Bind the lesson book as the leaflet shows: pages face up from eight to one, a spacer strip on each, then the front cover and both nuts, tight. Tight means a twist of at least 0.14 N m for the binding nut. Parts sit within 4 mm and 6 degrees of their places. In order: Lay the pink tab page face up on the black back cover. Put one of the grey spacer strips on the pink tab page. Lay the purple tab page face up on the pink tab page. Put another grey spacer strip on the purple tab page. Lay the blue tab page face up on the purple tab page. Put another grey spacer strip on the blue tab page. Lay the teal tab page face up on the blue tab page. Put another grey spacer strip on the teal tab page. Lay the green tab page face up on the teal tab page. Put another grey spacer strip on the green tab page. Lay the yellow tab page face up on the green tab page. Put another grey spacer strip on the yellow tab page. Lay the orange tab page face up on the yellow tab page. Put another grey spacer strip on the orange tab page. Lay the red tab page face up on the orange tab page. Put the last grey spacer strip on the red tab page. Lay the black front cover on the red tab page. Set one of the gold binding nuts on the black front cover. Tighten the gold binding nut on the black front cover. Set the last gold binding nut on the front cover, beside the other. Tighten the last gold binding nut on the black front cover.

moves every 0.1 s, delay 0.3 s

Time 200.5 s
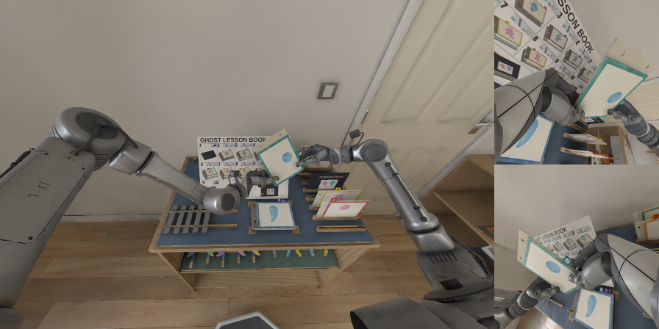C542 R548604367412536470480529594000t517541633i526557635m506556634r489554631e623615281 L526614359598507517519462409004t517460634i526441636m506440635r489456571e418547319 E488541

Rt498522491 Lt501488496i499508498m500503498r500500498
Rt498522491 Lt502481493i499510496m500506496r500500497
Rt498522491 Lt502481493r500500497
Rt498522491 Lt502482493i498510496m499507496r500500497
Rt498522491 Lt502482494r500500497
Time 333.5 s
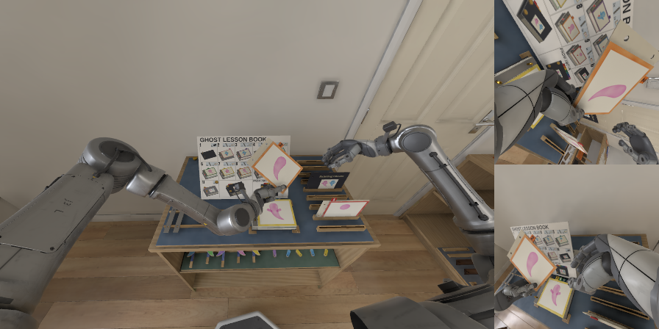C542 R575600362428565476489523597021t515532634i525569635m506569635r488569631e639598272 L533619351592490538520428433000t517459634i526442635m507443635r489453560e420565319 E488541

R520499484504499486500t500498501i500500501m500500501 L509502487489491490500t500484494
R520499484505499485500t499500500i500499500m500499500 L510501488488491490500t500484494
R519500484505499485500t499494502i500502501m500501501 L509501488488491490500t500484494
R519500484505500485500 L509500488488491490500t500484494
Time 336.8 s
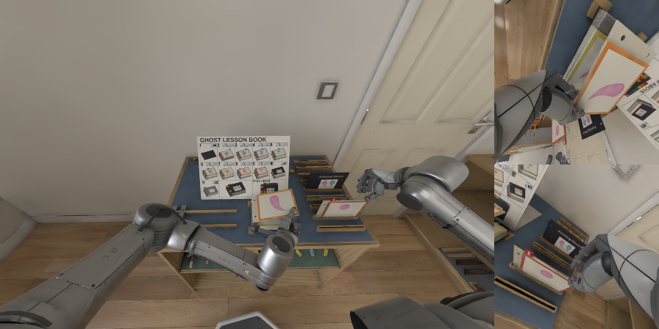C542 R609623347500600499497501600018t516533634i525568635m506568635r488569631e644596244 L544640339547493588484401501000t517458634i526442635m507443635r489453560e436607305 E488541

Lt498484494
Lt498484494
Lt498484494
Lt498485494i497511496
L499500499501500500500t498485494
L498501498t498484494
L498502498t498484494
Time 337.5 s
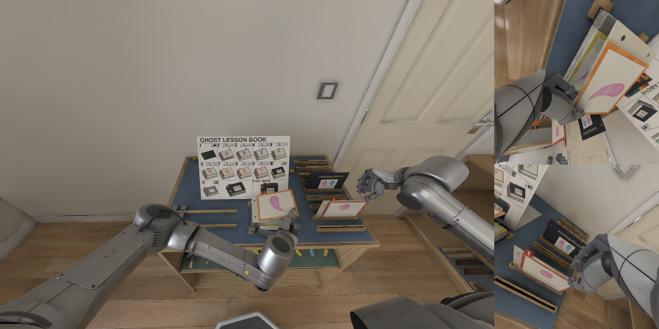C542 R609623347500600499497501600018t516533634i525568635m506568635r488569631e644596244 L544641339547494588484401502000t517458634i526442635m507443635r489453560e436607304 E488541

L499503498t498484494
L500503499t498484494
L500503499t498484494
L499503499t498484494
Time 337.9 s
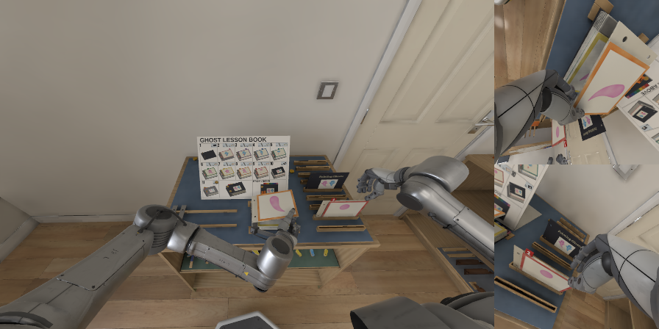C542 R609623347500600499497501600018t516533634i525568635m506568635r488569631e644596244 L543642339547493588484401501000t517459634i525442636m507443634r489453560e436607304 E488541

L499504498t498484494
L499503499t498484494
L499503499t497484494
L499503499t497484494
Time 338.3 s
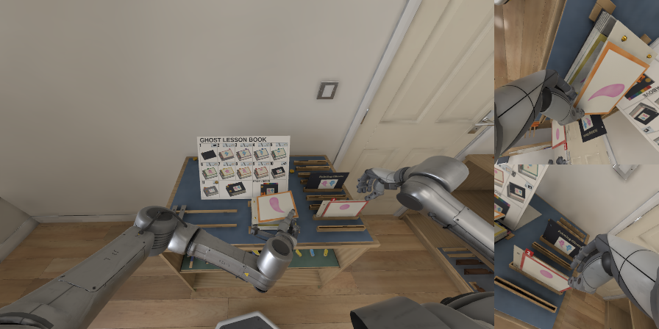C542 R609623347500600499497501600018t516533634i525568635m506568635r488569631e644596244 L544644339547493588484401501000t517459634i525442636m507443634r489453560e436608304 E488541

Lt497484494m500506497
Lt497484494
Lt497484494
Lt497484494
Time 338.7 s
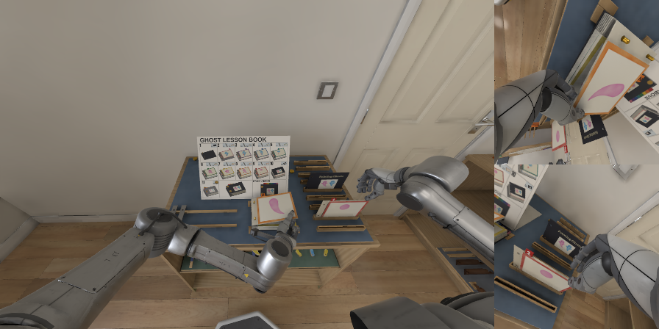C542 R609623347500600499497501600018t516533634i525568635m506568635r488569631e644596244 L543646339547493588484401501000t517459634i525442636m507443634r489453560e436609303 E488541

Lt498488496i499508497m499504498
Lt499496499i500503499m500501499
Lt500501500i500499500m500499500
hold
Li499499500m500499500
Lt500501500
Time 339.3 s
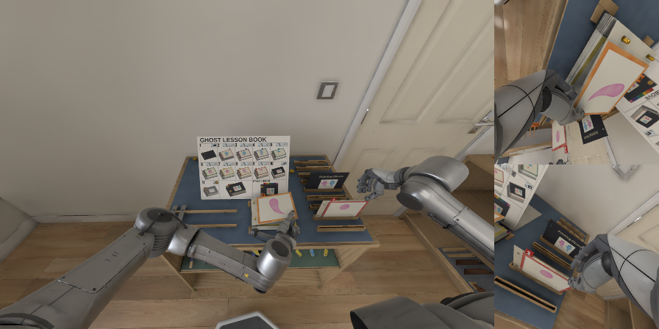C542 R609623347500600499497501600018t516533634i525568635m506568635r488569631e644596244 L544646339547493588484401501001t517459634i525442636m507443635r489453560e436609303 E488541

Lt500503500i500497500m500497500
hold
hold
Lt500499500
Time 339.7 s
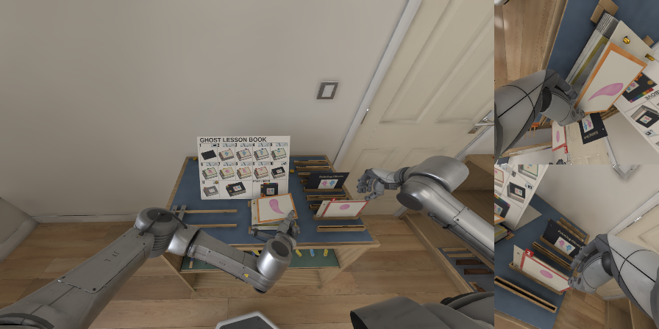C542 R609623347500600499497501600018t516533634i525568635m506568635r488569631e644596244 L544646339547493588484401501005t517461634i524440636m507441635r489453560e436609303 E488541

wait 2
L503499499
L508499498
L513499497
L517499495
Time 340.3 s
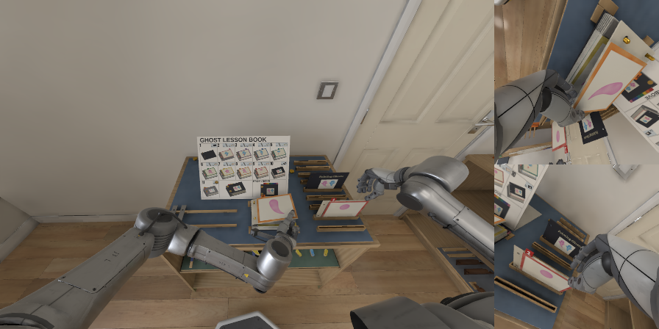C542 R609623347500600499497501600018t516533634i525568635m506568635r488569631e644596244 L544646339547493588484401501008t516462634i525437636m507438635r489453560e436609303 E488541

L519499491
L519498486e520511490
L515498486e516515486
L510498489e511514487
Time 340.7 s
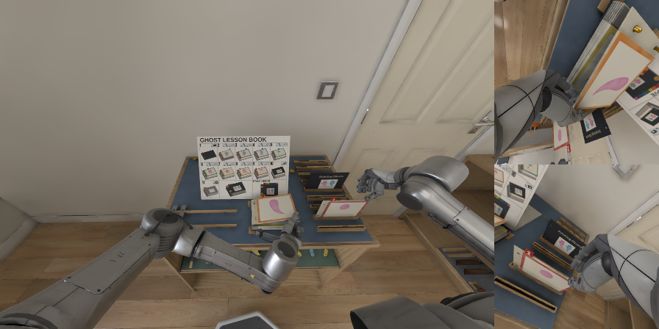C542 R609623347500600499497501600018t516533634i525568635m506568635r488569631e644596244 L548646338547493588484401501008t516462634i525437636m507438635r489453560e441610303 E488541

L505499493501500500500i500499500m500499500r500501502
L501499497t500501500m500498500r500502505
Lr500503507
Li501500499r500502507
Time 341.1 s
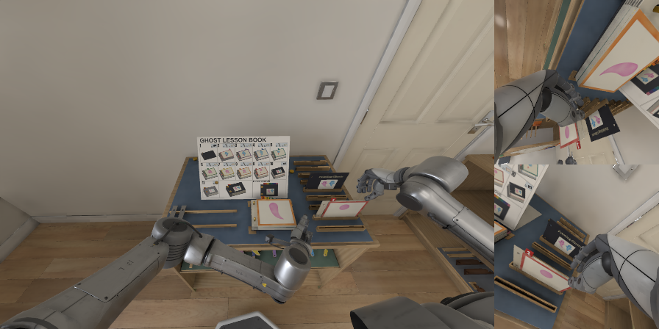C542 R609624347500600499497501600018t516533634i525568635m506568635r488569631e644596244 L555646334547493588484401501008t516462634i525437636m507438635r489453560e447615298 E488541

L499498499t500501500i501499499m500498500r500501505
L498493498t500501500r500500503
L496485497t500502500i500498500m500498500
L493476496499500500500r500500501
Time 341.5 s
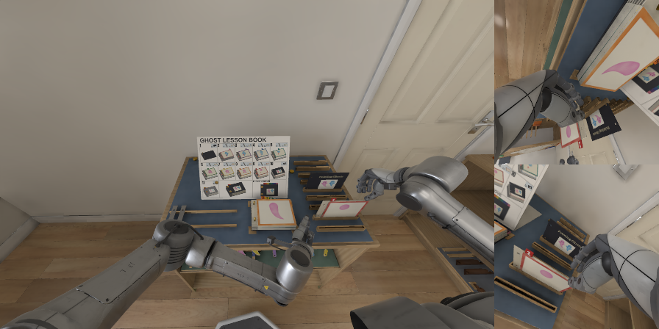C542 R609624347500600499497501600018t516533634i525568635m506568635r488569631e644596244 L556646333547492588484401500010t516463634i525436636m507437635r489456568e447616298 E488541

L489472496498499500500t500502500i500498500m500498500
L482475498495495500500
L475480499491491500500t500502500i500498500m500498500
L471488501487489500500i500498500
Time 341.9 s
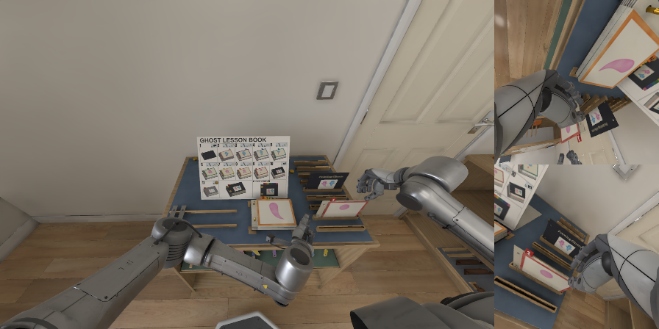C542 R609624347500600499497501600018t516533634i525568635m506568635r488569631e644596244 L554640332547493588484401501014t516465634i526434635m507434635r489456571e446614299 E488541

L471493501486488500500t500502500m500498500
L471496502486487499500t500502500i500498500
L471497502487487499500m500498500
L471497503486487499500t500502500i500498500m500498500
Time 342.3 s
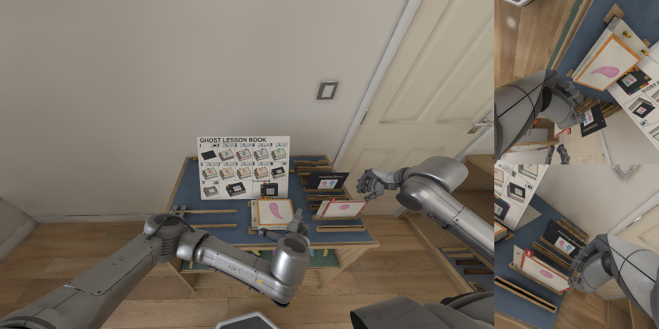C542 R609624347500600499497501600018t516533634i525568635m506568635r488569631e644596244 L545633332539504592484402511018t516467634i526432635m507432635r489457571e441612301 E488541

L471497503486486498500
L470497503487486498500t500502500i500498500m500498500
L470497502487486498500t500502500
L469497503487487498500t500502500i500498500m500498500e487497502
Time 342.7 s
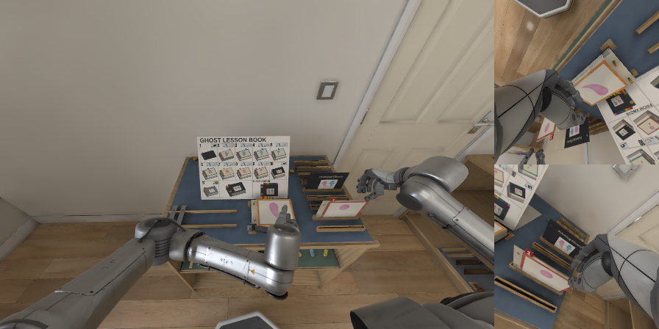C542 R609624347500600499497501600018t516533634i525568635m506568635r488569631e644596244 L533633334523522595479406527023t515469634i526430635m507430635r489457571e437614299 E488541

L470498503487487497500e481486510
L469498504487486497500e477477515
L469498505487486496500e475476514
L469498504487486496500
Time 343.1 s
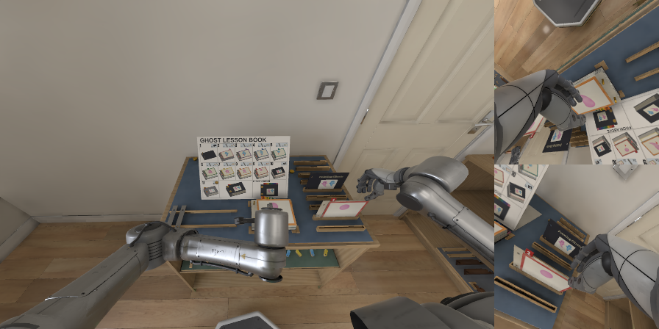C542 R609623347500600499497501600018t516533634i525568635m506568635r488569631e644596244 L520632335507539592470413539027t515471634i526428635m507428635r489457571e432616298 E488541

L469498504488486496500
L469498504488486496500
L468499505488486495500
L468499505488487495500
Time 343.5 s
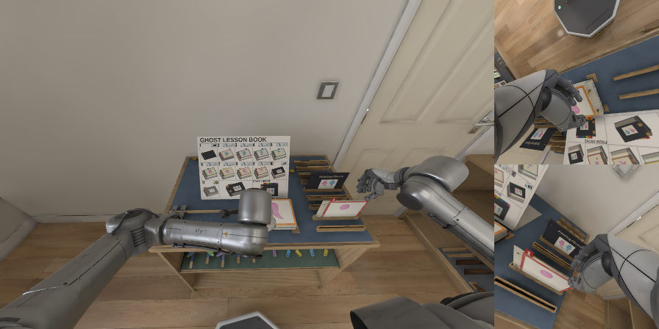C542 R609623347500600499497501600018t516533634i525568635m506568635r488569631e644596244 L507632336493555583458423547029t515472634i526427635m507427635r489457571e422608302 E488541

L468499504489487495500e475494495
L468499504489486495500e471487497
L467500505490486494500
L467501505490486494500
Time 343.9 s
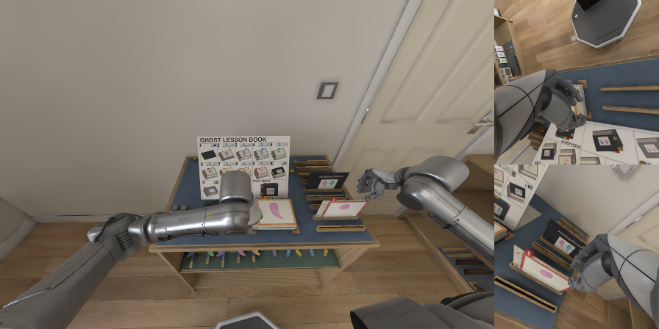C542 R609623347500600499497501600018t516533634i525568635m506568635r488569631e645596244 L494633338483569570443435550029t515472634i526427635m507427635r489457571e413610298 E488541

L466501504489486494500
L466501504489486493500
L466501505490487493500
L466502505491487493500
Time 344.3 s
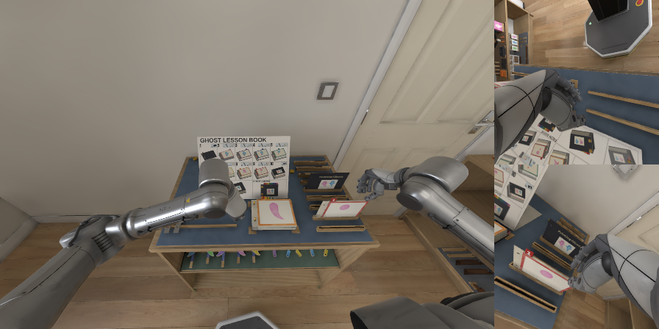C542 R610624347500600499497501600018t516533634i525568635m506568635r488569631e644596243 L482634339477579557431446547029t515472634i526427635m507427635r489457571e402607295 E488541

L465503505491486493500
L464503505491486492500
L464503505491486492500
L464503505491486492500
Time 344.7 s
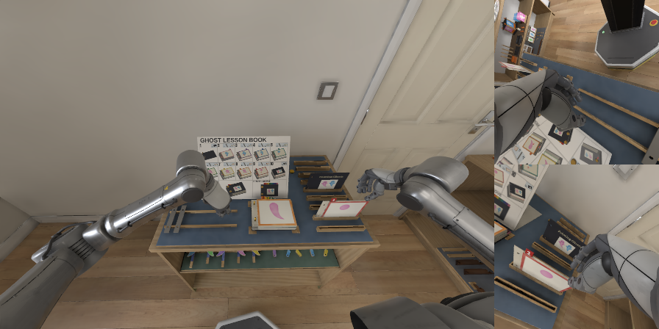C542 R610624347500600499497501600018t516533634i525568635m506568635r488569631e645596243 L468635340476588540418460540029t515472634i526427635m507427635r489457571e393608288 E488541

L464504505491487491500
L463504505492487491500
L463505504493487491500e487504482
L465504503493488492500
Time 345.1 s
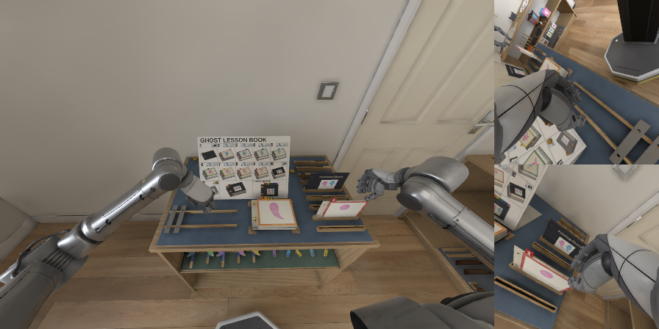C542 R610624347500600499497501600018t516533634i525568635m506568635r488569631e645596243 L454637342480595523407474527029t515472634i526427635m507427635r489457571e384608280 E488541

L467505503494489492500
L470508504494490493500
L475513503495492494500
L482518502497495496500
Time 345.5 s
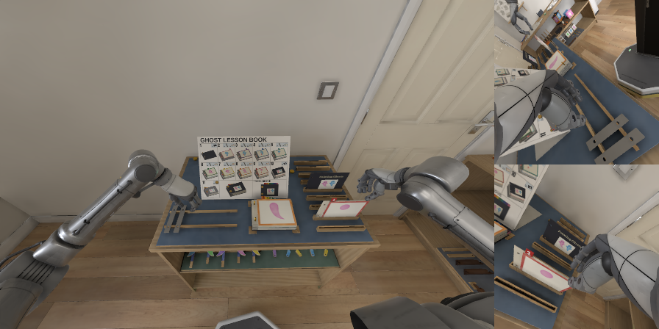C542 R610623347500600499497501600018t516533634i525568635m506568635r488569631e645596243 L439639343491599508401491509029t515472634i526427635m507427635r489457571e378609273 E488541

L490521500499497498500
L496520500
L499517499
L499513499
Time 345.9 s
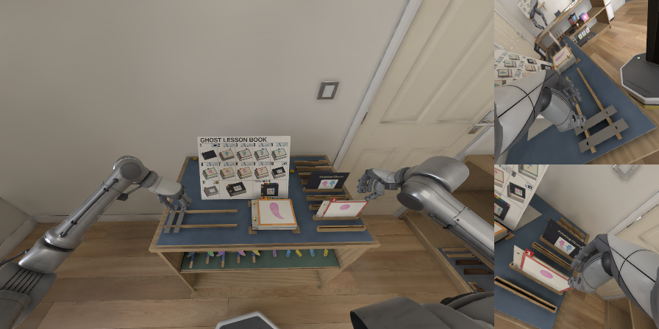C542 R610623347500600499497501600018t516533634i525568635m506568635r488569631e645596243 L430643344499600500400499499029t515472634i526427635m507427635r489457571e376610268 E488541

L500509498
L500505499
hold
L499499499
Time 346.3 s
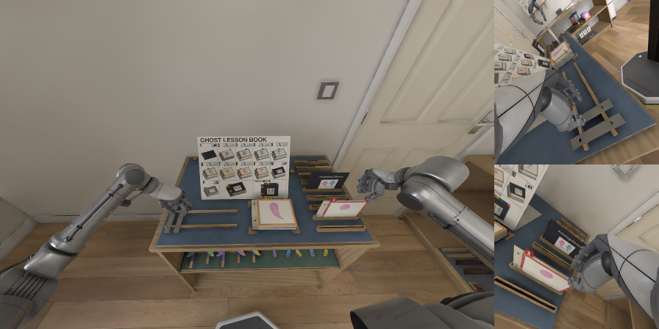C542 R610623347500600499497501600018t516533634i525568635m506568635r488569631e645596243 L428652345500600500400500497029t515472634i526427635m507427635r489457571e377613266 E488541

hold
L499500499
L499503499
L499507499
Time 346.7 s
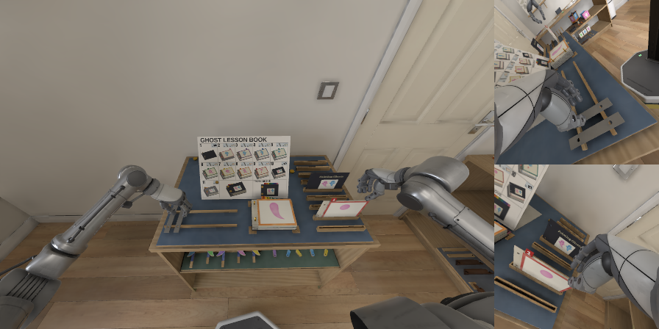C542 R610623347500600499497501600018t516533634i525568635m506568635r488569631e645596243 L428653345500600500400500497029t515472634i526427635m507427635r489457571e377613266 E488541

L498509498
L498510498500501500500
L498509499
L499509499
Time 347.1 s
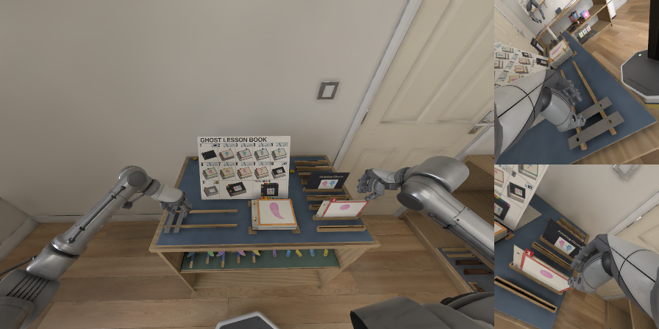C542 R610623347500600499497501600018t516533634i525568635m506568635r488569631e645596244 L428655345500600500400500497029t515472634i526427635m507427635r489457571e377613266 E488541

L499508499
L500506499500500500500
L501504499
L502503499
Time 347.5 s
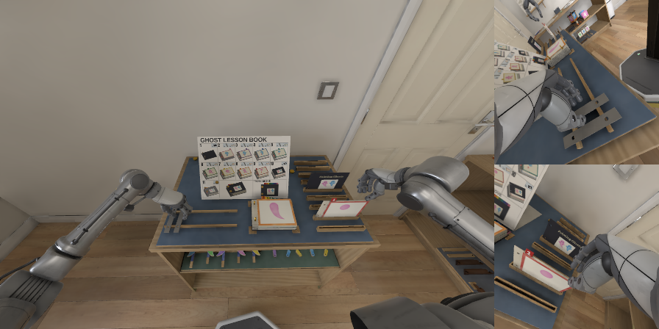C542 R610623347500600499497501600018t516533634i525568635m506568635r488569631e645596243 L427659345500600500400500498029t515472634i526427635m507427635r489457571e378615265 E488541

L502502499
hold
L500500499
hold
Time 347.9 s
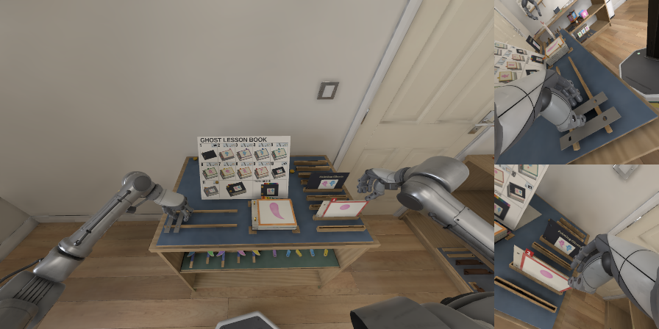C542 R610623347500600499497501600018t516533634i525568635m506568635r488569631e645596243 L428661345500600500400500498029t515472634i526427635m507427635r489457571e379615265 E488541

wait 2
Lt501496500i500502500m499503500
Lt501494500i500504500m499504500
Lm500504500
Lt501496500i500504500m500504500
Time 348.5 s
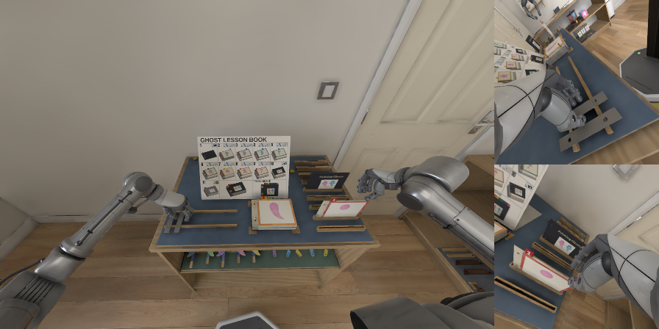C542 R610623347500600499497501600018t516533634i525568635m506568635r488569631e645596243 L428662345500600500400500498028t515472634i526427635m507427635r489457571e379616265 E488541

Lt501496500i500504500m500504500
Lt500501500i500501500m500499500
Lt500496498m500501499
Lt501491497i499502499m500503498r500500497
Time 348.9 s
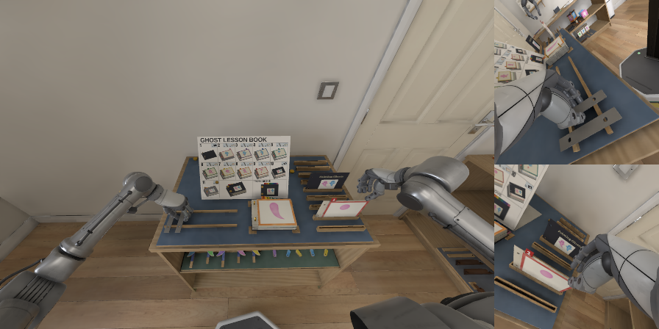C542 R610623347500600499497501600018t516533634i525568635m506568635r488569631e645596244 L428662345500600500400500498019t516467635i526431635m507432635r489457571e379616265 E488541

Lt501490498i499503499m500504499
Lt500492498i499504499m500504499r500500497
Lt500493498r500500497
L499498499t500493498r500500497
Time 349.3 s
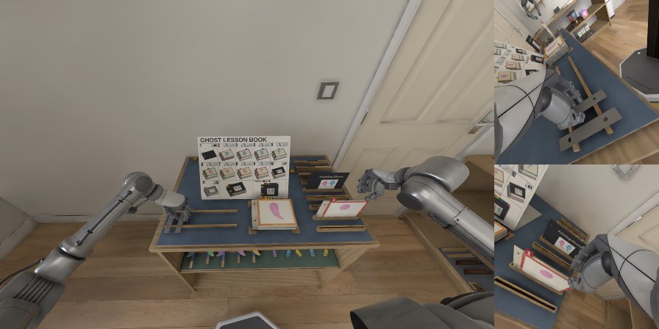C542 R610623347500600499497501600018t516533634i525568635m506568635r488569631e645596243 L428662345500600500400500498018t516465634i526431635m507432635r489457569e379616265 E488541

L499495499t500492498r500500497
L500490499
L500486499t500492498r500499497
L503483500t500493498r500499497
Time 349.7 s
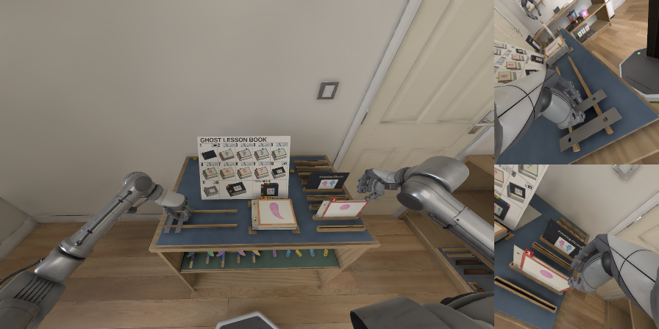C542 R610623347500600499497501600018t516533634i525568635m506568635r488569631e645596243 L428661345500600500400500498017t516465634i525431635m507432635r489456566e379616265 E488541

L507482500t500493498
L513480499t500493498r500499498
L519479499t500492498
L526481499t500492498r500498499
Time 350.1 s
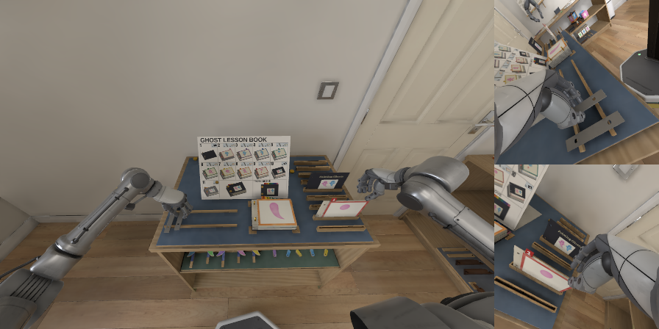C542 R610623347500600499497501600018t516533634i525568635m506568635r488569631e645596244 L429656345500600500400500498017t516465634i525431635m507432635r489456562e378614266 E488541

L531485500t500493498
L535490501t500493498
L537495501t500493498
L538498501t500493498
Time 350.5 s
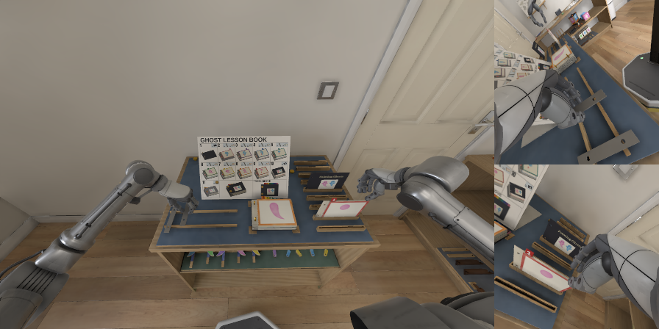C542 R610623347500600499497501600018t516533634i525568635m506568635r488569631e645596244 L438648345500600500400500498017t516465634i525431635m507432635r489454560e379613269 E488541

L537499501t500493498e523508513
L537498501t500493498
L537499501t500493498
L538499501t500493498
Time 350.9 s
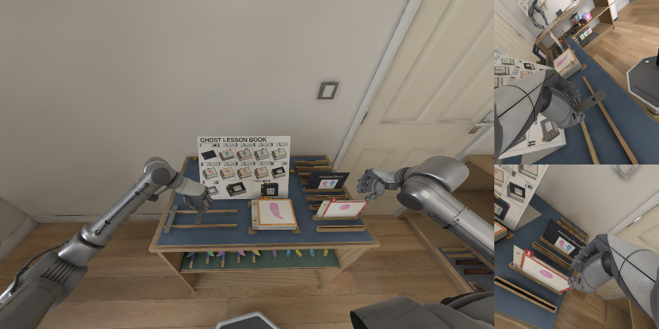C542 R610623347500600499497501600018t516533634i525568635m506568635r488569631e645596243 L453646346500600499400500498017t516465634i525432635m507432635r489453560e386615275 E488541

L538499501t499493498
L537499500t500492498i500504499m500504499
L536499500t499492498
L535499501t499492498
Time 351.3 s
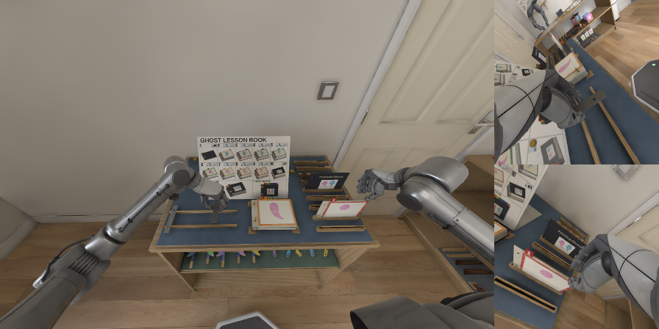C542 R610624346500600499497501600018t516533634i525568635m506568635r488569631e645596243 L469646347500600499400500498017t516465634i525432635m507432635r489453560e395617281 E488541

L533499501t499492498
L530500501t499492498
L528500500t499492498
L526499500t499492498
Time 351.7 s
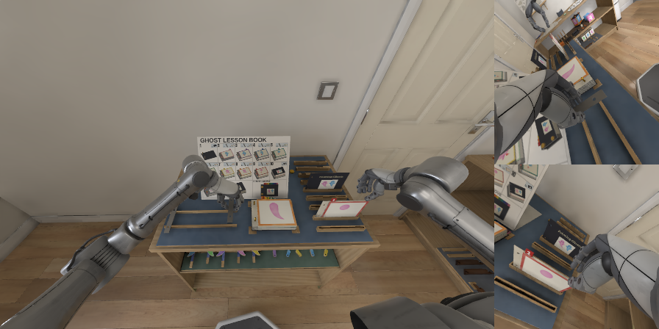C542 R610624346500600499497501600018t516533634i525568635m506568635r488569631e645596243 L484646348500600499400500498017t516465634i526432635m507432635r489453560e404618286 E488541

L523498500500501499500t499492498
L521499500t499492498m499505498e519502506
L519500500t499492498
L517501500t499492498
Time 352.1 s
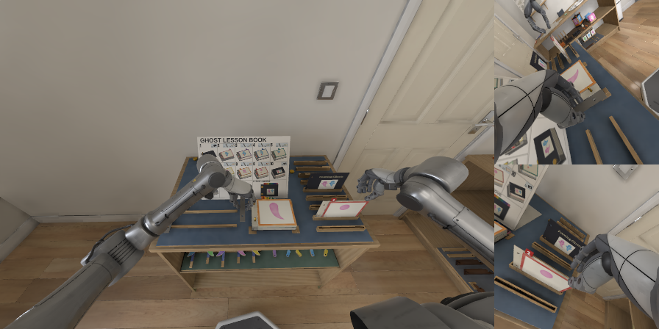C542 R610624346500600499497501600018t516533634i525568635m506568635r488569631e644596243 L495647348500600499400500498017t516465634i526432635m507432635r489453560e413618290 E488541

L514502500t499492498m500504499e507496506
L511503499t499492498e503494506
L508504499t499492498e500494506
L506504499t499492498m500504498
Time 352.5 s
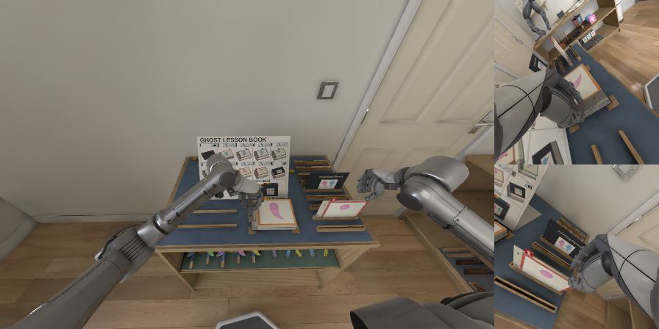C542 R610623346500600499497501600018t516533634i525568635m506568635r488569631e644596243 L502647349500600499400500499017t516465634i526432635m506433635r489453560e419619292 E488541

L504503499t499492498
L503501499t499492497
Lt499491498m500503499
Lt500494499i500502500m500502500
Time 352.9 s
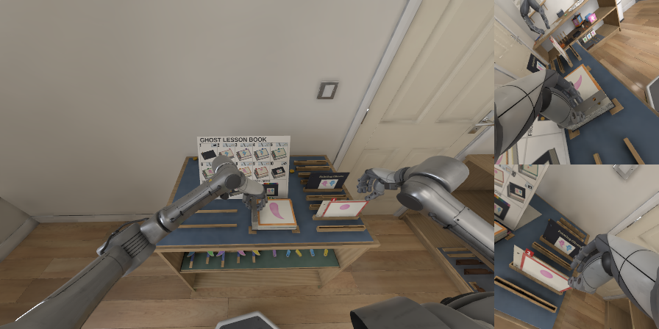C542 R610623346500600499497501600018t516533634i525568635m506568635r488569631e645596243 L507649349500600499400500499017t516465634i526432635m507433635r489453560e420616294 E488541

Lt500497499
Lt499505502i500499501m500500502r500503511
Lt499503502i500502501m500502501
Li500503501m500504501
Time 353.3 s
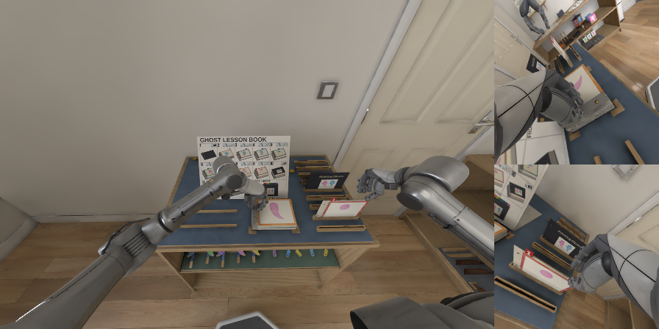C542 R609623346500600499497501600018t516533634i525568635m506568635r488569631e645596243 L507649349501600499400501499005t517457632i525436634m507436634r489453560e421617294 E488541

Lt500497501i500505500m501500500
Lt501496501i500500499m500499500
Lt501496500
Lt500498498i500504499m499503499
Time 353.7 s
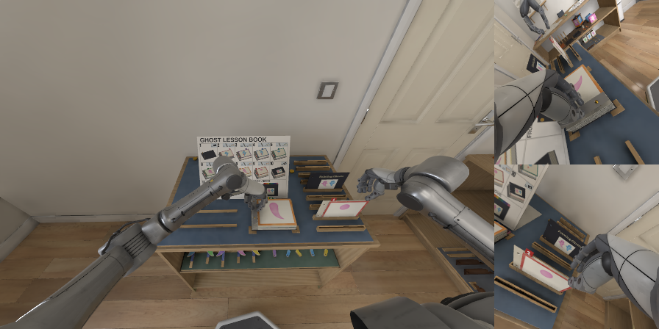C542 R609623346500600499497501600018t516533634i525568635m506568635r488569631e644596243 L508649349501600499400501499006t517459634i526437636m507438636r489456571e420617294 E488541

Lt500495497i499507499m500505498r500500498
Lt500496498r500500497
Lt500497499r500500497
Lt500498500r500500498
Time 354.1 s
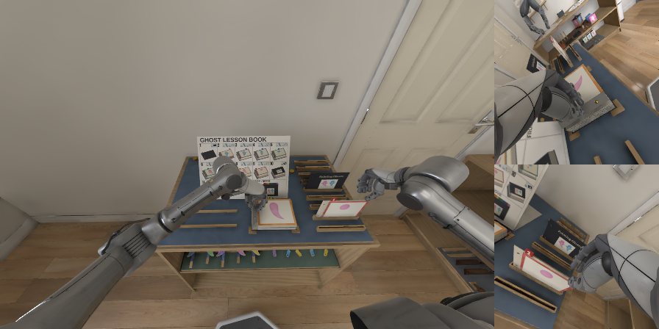C542 R609623346500600499497501600018t516533634i525568635m506568635r488569631e645596244 L507649349501600499400501499001t518455634i526438635m507438635r489456571e421617294 E488541

L499500499t499502500i500502499m500501500r500500499
L500500499t499507501i500498500m500498501r500500502
L501500499t498510502i500496500m500496501r500500504e500496504
L501499499
L502499499e497491506
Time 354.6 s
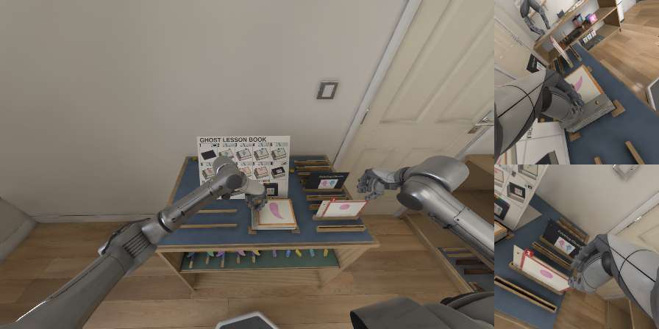C542 R609623346500600499497501600018t516533634i525568635m506568635r488569631e644596244 L508649349501600499400501499000t518453633i526440635m507440634r489456567e421617294 E488541

hold
L502499499
L502499499
L502499499
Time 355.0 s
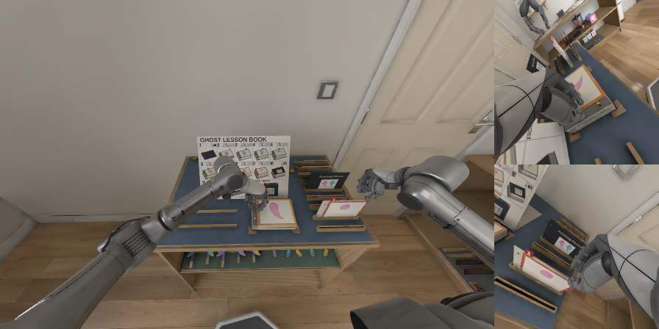C542 R609623346500600499497501600018t516533634i525568635m506568635r488569631e645596243 L509649349501600499400501499010t516462635i526436635m507436635r489456571e420615296 E488541

L502499499
L502499499
L502499499
L502500499
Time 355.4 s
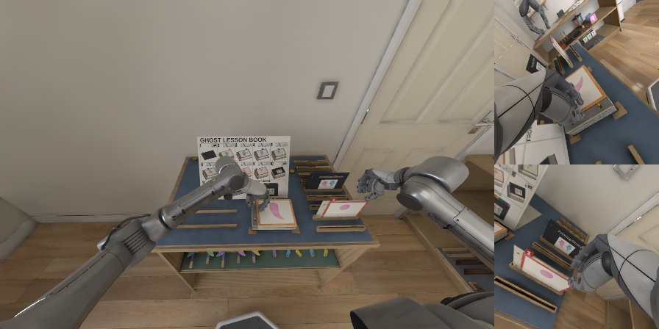C542 R610623346500600499497501600018t516533634i525568635m506568635r488569631e644596243 L509649349501600499400501499011t516463635i526436635m507436635r489456571e420614296 E488541

hold
L500500499
hold
hold
